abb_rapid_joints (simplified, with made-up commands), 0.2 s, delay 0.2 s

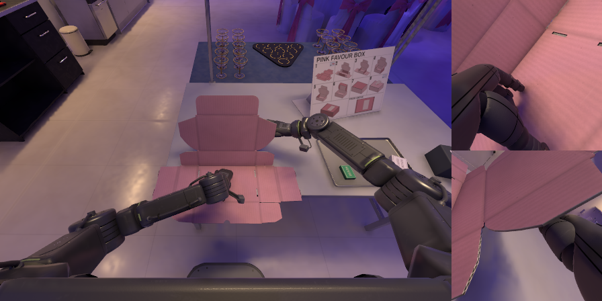R joints 49 40 -60 66 117 -46 -72, 597 -169 859, 14 32 -94, 40 85 35, 25, tips 49 87 62, 22 120 81, 3 128 85, -15 122 82, -33 103 72. L joints 29 23 -69 108 4 -76 59, 425 -5 791, 0 0 -100, -97 25 0, 61, tips 13 12 103, 13 -88 104, 5 -36 63, -8 -34 55, -18 -32 50. Torso joints 752. Base. Head 0 53. Camera 127 -1 1413, 60 0 -80, 0 -100 0
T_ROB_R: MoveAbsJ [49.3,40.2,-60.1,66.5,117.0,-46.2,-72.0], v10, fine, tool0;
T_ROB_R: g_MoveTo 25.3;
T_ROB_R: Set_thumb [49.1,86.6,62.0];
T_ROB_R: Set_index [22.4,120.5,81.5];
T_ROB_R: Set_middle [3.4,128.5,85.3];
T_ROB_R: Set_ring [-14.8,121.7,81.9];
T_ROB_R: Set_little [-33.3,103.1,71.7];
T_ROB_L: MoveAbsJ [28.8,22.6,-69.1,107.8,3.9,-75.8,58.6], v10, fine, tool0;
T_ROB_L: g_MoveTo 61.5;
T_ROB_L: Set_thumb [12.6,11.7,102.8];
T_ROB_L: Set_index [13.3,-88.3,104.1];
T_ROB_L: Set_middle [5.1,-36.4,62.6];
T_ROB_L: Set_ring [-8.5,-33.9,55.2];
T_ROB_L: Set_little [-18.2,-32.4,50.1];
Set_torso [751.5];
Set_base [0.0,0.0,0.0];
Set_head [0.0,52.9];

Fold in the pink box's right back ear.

T_ROB_R: MoveAbsJ [38.5,29.3,-49.1,52.8,124.9,-32.2,-88.1], v300, fine, tool0;
T_ROB_R: Set_thumb [47.5,86.9,63.0];
T_ROB_R: Set_index [22.1,120.0,81.3];
T_ROB_R: Set_ring [-14.7,121.3,82.1];
T_ROB_L: MoveAbsJ [28.8,22.4,-69.3,106.7,4.8,-75.5,58.1], v30, fine, tool0;
T_ROB_L: g_MoveTo 46.5;
T_ROB_L: Set_thumb [12.6,8.4,103.9];
T_ROB_L: Set_index [15.0,-75.3,107.4];
T_ROB_L: Set_middle [4.9,-36.3,62.8];
T_ROB_L: Set_ring [-8.5,-34.1,55.1];
T_ROB_L: Set_little [-18.0,-32.4,50.1];
Set_base [0.1,0.0,0.0];
